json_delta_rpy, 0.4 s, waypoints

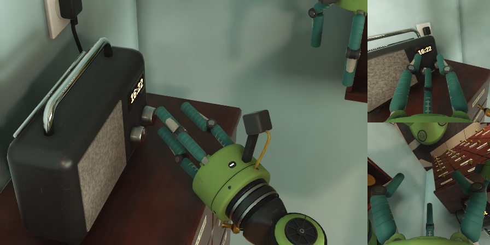R 246 -146 1265, 0 0 -100, 0 100 0, 102. L 456 -23 1211, 80 -56 22, -60 -77 21, 39. Camera 259 592 1696, 23 -76 -60, -96 -28 0

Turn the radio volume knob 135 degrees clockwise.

{"right": {"position": {"x": -0.1, "y": -0.2, "z": -0.1}}, "left": {"position": {"x": 6.0, "y": -3.4, "z": -21.7}, "rotation": {"roll": -38.8, "pitch": 28.7, "yaw": 5.0}}}
